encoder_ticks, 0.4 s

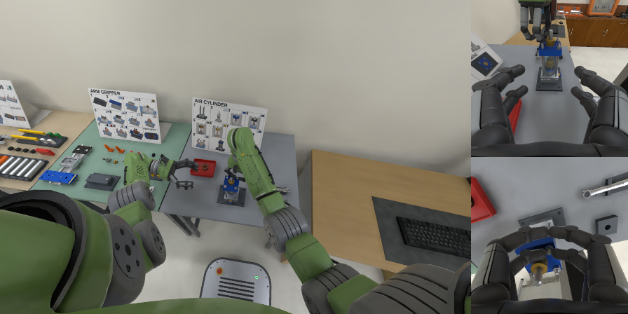R joints -31 7 48 49 132 132 -92, 499 53 148, 0 0 -100, -26 -96 0, 0, tips 19 -8 131, 18 6 131, -18 11 130, -18 -13 130. L joints 39 18 37 14 134 -165 41, 461 259 160, 0 -97 -26, -100 0 0, 72, tips 18 44 147, 18 -44 147, -18 -43 147, -18 44 146. Torso joints 826. Base. Camera 106 13 843, 58 8 -81, 14 -99 0
1699,2131,2599,2601,3553,3545,1002,0,19,-8,131,18,6,131,-18,11,130,-18,-13,130,2487,2256,2472,2206,3576,171,2519,72,18,44,147,18,-44,147,-18,-43,147,-18,44,146,826,0,0,2048

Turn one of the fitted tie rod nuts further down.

1701,2129,2589,2621,3544,3558,1099,0,19,-5,128,18,-1,127,-18,3,127,-18,-6,127,2487,2256,2472,2206,3576,171,2519,72,18,44,147,18,-44,147,-18,-44,147,-18,44,147,826,0,0,2048
